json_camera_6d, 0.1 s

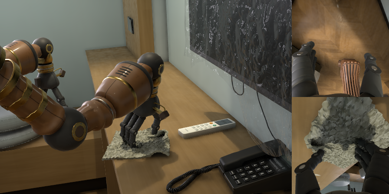R -11 119 1226, -10 89 45, -74 24 -63, 83, tips 0 -53 144, 23 53 146, 0 47 147, -23 48 147. L -358 43 1517, 7 95 31, 83 12 -55, 126, tips 0 76 145, 23 -74 147, 0 -74 147, -23 -74 147. Camera 516, -7 -95 -31
{"right": {"position": [-0.011, 0.119, 1.226], "rotation": [0.668, 0.397, -0.629, -0.737, 0.236, -0.633], "gripper": 0.083, "thumb": [0.000, -0.053, 0.144], "index": [0.023, 0.053, 0.146], "middle": [0.000, 0.047, 0.147], "ring": [-0.023, 0.048, 0.147]}, "left": {"position": [-0.358, 0.043, 1.517], "rotation": [0.559, -0.294, 0.775, 0.827, 0.122, -0.549], "gripper": 0.126, "thumb": [0.000, 0.076, 0.145], "index": [0.023, -0.074, 0.147], "middle": [0.000, -0.074, 0.147], "ring": [-0.023, -0.074, 0.147]}}

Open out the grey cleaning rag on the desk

{"right": {"position": [0.000, 0.118, 1.236], "rotation": [0.663, 0.400, -0.633, -0.743, 0.245, -0.623], "gripper": 0.126, "thumb": [0.000, -0.097, 0.131], "index": [0.023, 0.096, 0.135], "middle": [0.000, 0.075, 0.146], "ring": [-0.023, 0.071, 0.147]}, "left": {"position": [-0.358, 0.043, 1.517], "rotation": [0.559, -0.295, 0.775, 0.827, 0.122, -0.549], "gripper": 0.126, "thumb": [0.000, 0.076, 0.145], "index": [0.023, -0.074, 0.147], "middle": [0.000, -0.074, 0.147], "ring": [-0.023, -0.074, 0.147]}}
